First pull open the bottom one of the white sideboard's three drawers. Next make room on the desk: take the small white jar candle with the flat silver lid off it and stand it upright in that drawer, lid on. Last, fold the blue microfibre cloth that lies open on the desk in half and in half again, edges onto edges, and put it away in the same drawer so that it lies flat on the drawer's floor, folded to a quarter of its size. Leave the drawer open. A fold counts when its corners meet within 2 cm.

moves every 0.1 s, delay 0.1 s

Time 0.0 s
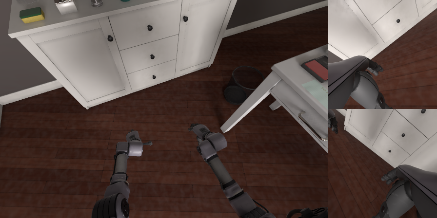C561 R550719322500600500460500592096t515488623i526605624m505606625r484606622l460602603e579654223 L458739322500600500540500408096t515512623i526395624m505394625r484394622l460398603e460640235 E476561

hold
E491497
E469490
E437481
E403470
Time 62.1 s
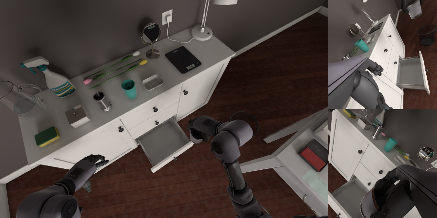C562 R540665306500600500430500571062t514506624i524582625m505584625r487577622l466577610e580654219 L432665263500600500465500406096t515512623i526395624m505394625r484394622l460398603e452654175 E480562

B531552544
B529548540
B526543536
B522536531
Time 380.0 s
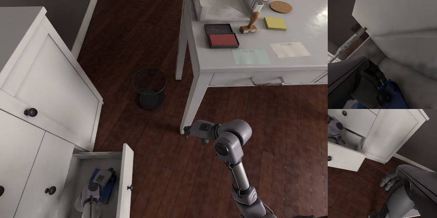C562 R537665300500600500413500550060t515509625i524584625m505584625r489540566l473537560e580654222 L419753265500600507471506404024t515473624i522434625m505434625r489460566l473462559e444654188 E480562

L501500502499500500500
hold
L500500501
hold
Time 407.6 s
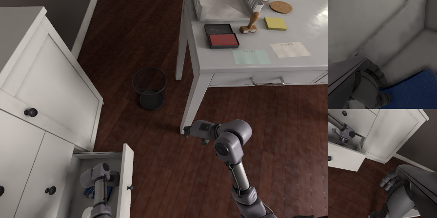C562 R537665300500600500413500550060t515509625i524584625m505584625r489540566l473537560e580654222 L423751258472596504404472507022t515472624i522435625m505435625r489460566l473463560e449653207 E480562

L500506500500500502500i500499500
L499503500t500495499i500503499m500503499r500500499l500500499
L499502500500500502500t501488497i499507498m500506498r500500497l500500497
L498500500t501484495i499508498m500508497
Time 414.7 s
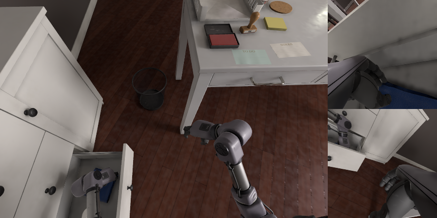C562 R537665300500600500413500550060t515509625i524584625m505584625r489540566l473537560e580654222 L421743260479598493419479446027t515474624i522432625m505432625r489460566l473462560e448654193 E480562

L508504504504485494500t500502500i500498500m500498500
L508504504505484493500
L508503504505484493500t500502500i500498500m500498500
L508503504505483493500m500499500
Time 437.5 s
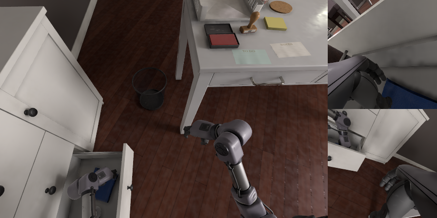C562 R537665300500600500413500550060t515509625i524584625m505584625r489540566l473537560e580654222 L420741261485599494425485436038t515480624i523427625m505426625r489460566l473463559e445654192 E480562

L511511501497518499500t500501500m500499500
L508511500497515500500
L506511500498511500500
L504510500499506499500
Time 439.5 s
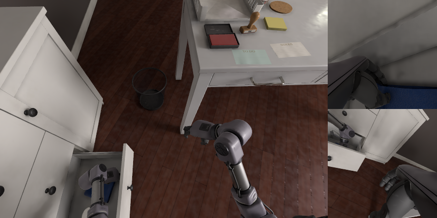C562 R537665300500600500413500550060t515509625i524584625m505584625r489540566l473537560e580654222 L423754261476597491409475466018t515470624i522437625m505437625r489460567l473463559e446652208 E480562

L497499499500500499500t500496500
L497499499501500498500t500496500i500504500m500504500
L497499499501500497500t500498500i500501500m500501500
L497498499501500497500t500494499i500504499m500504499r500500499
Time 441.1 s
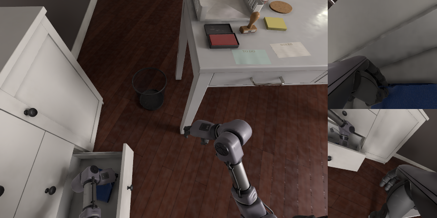C562 R537665300500600500413500550060t515509625i524584625m505584625r489540566l473537560e580654222 L420750260485599495407485465000t515461623i521445624m505445624r488459557l473462552e441652204 E480562

L499495499500500499500r500498499
L500497500l500499499
Ll500499499
hold
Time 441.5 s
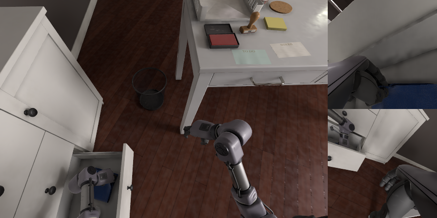C562 R537665300500600500413500550060t515509625i524584625m505584625r489540566l473537560e580654222 L420748259487599495407486465000t515461623i521445624m505445624r488457556l472461551e441652202 E480562

hold
L500501500t503479491i499511496m500510495
L500503500t504474487i499514494m500513493
L501506500t504473487
L501508500i499514494m500513493
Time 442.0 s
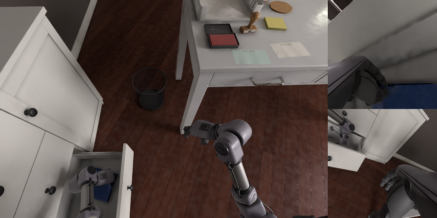C562 R537665300500600500413500550060t515509625i524584625m505584625r489540566l473537560e580654222 L420748259487599495407486465000t515460623i521446624m505446624r488457556l472460551e440652203 E480562

L501509500t502480492i499510496m500509496r500501502l500501502
L502508501501500499500t501494498i500502499m500501499r500501505l500501504
L502505501501499498500t500505501i500495501m500495501r500504507l500501506
L502502501502499498500i500497501m500496501r500502507l500500506
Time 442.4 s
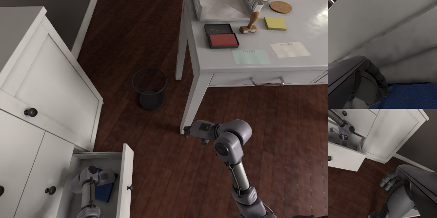C562 R537665300500600500413500550060t515509625i524584625m505584625r489540566l473537560e580654222 L420751259487599495407486465000t515460623i521445625m505446624r488458557l472461552e440651206 E480562

L502501500502499498500t499509502i501494501m500493501r500501505l500501504
L502500500502499498500t499505501i500497500m500497500r500499503l500501503
L502500501501498498500t500505501i500495500m500496500
L502500502502498498500t501500500i500499500m500500499r500500501
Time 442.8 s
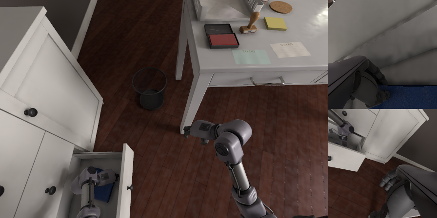C562 R537665300500600500413500550060t515509625i524584625m505584625r489540566l473537560e580654222 L421752260491600498407490464013t515467625i522439626m505439625r489460565l473462559e439651206 E480562

L502500502502499497500t500503500i500497500m500497500
L502499500502499497500t500500499i500500499m500499500
L502499501502499497500t500504500i500496500m500496501
L503500500502498498500t500501500i500499500m500499500
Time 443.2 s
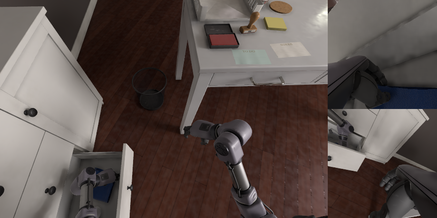C562 R537665300500600500413500550060t515509625i524584625m505584625r489540566l473537560e580654222 L422752261494600500408495462018t515470625i522437625m505437625r489460566l473462560e438651206 E480562

L502500501502498498500t500504500i500496500m500496500
L503499501502498497500t500501500i500499500m500499500
L501496502502496497500t500504500i500496500m500496500
L499493502502493498500t500507500i501493500m500494500
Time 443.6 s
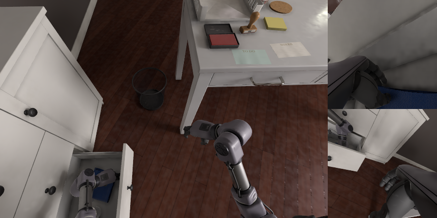C562 R537665300500600500413500550060t515509625i524584625m505584625r489540566l473537560e580654222 L423752261498600503409499459024t515472624i522434625m505433625r489460566l473462560e438651205 E480562

L497489501501490499500t500508500i501492500m500492500
L497487500501487500500
L495485500499486503500
L493484500497485506500
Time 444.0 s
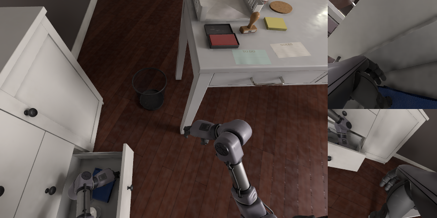C562 R537665300500600500413500550060t515509625i524584625m505584625r489540566l473537560e580654222 L422748262499600505415501447039t515480624i523426625m505426625r489460566l473462560e438652197 E480562

L492483501496484507500
L491484501495485507500
L493488500496488506500
L495492500498492504500
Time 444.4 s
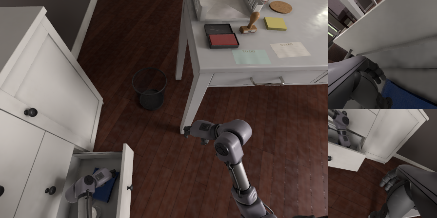C562 R537665300500600500413500550060t515509625i524584625m505584625r489540566l473537560e580653222 L419741262491600499427492432040t515481624i523425625m505425625r489460566l473462560e443654188 E480562

L498496500499496502500
L499499500
hold
hold
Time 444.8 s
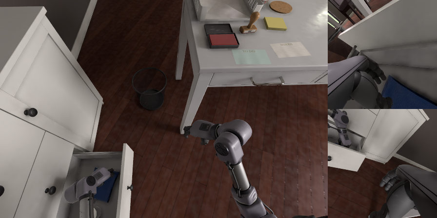C562 R537665300500600500413500550060t515509625i524584625m505584625r489540566l473537560e580654222 L417739262486599495435487425040t515481624i523425625m505425625r489460566l473462560e445654186 E480562

L501502501500497500500
L502505502500494499500
L503509504501489498500
L504511507502485498500
L504512508502482498500
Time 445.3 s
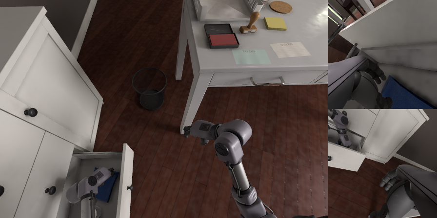C562 R537665300500600500413500550060t515509625i524584625m505584625r489540566l473537560e580654222 L418740262487599494439487422040t515481624i523425625m505425625r489460566l473462560e446654187 E480562

L505513508502481497500
L505514507502483497500
L504513506501485498500i500501500m500501500
L502511504501490499500
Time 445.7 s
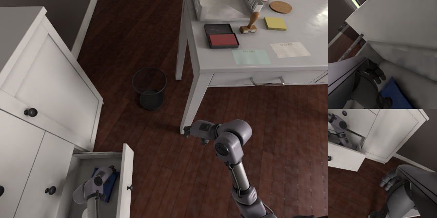C562 R537665300500600500413500550060t515509625i524584625m505584625r489540566l473537560e580654222 L420746266494600494463492407040t515481624i523425625m505425625r489460566l473462560e449655189 E480562

L501510502501494500500t500499500i500502500m500502500
L500509500t500495500r500500499
L500509499500499500500t500499500r500499500
L500508499t500498500i500501500m500502500r500499500
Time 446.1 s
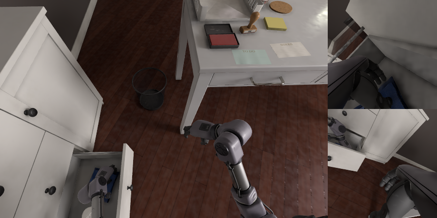C562 R537665300500600500413500550060t515509625i524584625m505584625r489540566l473537560e580654222 L421751267496600494473493404037t515479624i523427625m505427625r489460566l473462560e450655191 E480562

L500507499t500494499i500504499m500504499r500500499l500500498
L499505499t500497500i500503500m500503500r500501500l500501500
L499503498499500500500t500498500i500501500m500501500
Lt501493499i500504500m500504499r500500499l500500499
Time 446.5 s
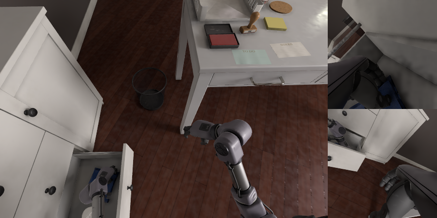C562 R537665300500600500413500550060t515509625i524584625m505584625r489540566l473537560e580654222 L421753266496600494473493404029t515475624i523430625m505430625r489460565l473462559e449655193 E480562

L499500497499500500500t501486497i499507499m500507498r500500497l500500497
L499500497t501484496i499508499m500508498
L499500497499500501500t501488496i499507498m500507498r500500497l500500498
L500500497t501492498i500506499m500505499r500500497l500500498
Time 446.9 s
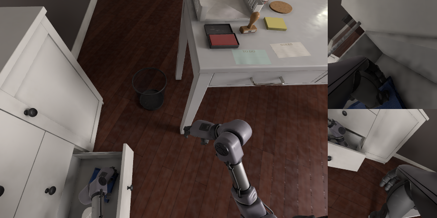C562 R537665300500600500413500550060t515509625i524584625m505584625r489540566l473537560e580654222 L420754265496600493473492404012t516463622i522436624m505436623r489460563l473463557e449655193 E480562

L500499498m500505499l500500498
L500499498t500496499i500504499r500500497l500500498
L499499498t500495499i500505499m500504500l500499498
L499500497501500499500i500506499r500499497l500499498
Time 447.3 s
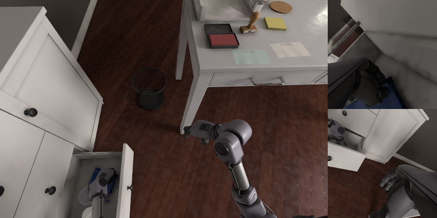C562 R537665300500600500413500550060t515509625i524584625m505584625r489540566l473537560e580654222 L420753264495600492474491404003t516458621i522439624m505441623r489460560l473463554e449655192 E480562

L499500497t501494498m500504499l500499498
L499500497t501493498i499507498m500504499
L500499498501500500500m500505499r500499499l500499499
L500499498502500500500t501492498
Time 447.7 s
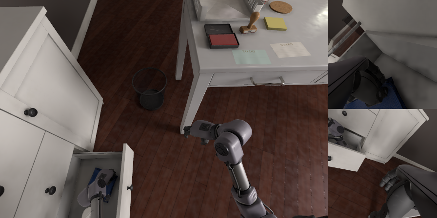C562 R537665300500600500413500550060t515509625i524584625m505584625r489540566l473537560e580654222 L420753263496600493474492404001t516458621i522440625m505443623r488459557l473462552e449655190 E480562

L500500498i499507498m500505498r500499499l500499499
L499500498501500499500t501491497i499508498r500499499l500499499
L499499499501500499500m500505498r500499499
hold
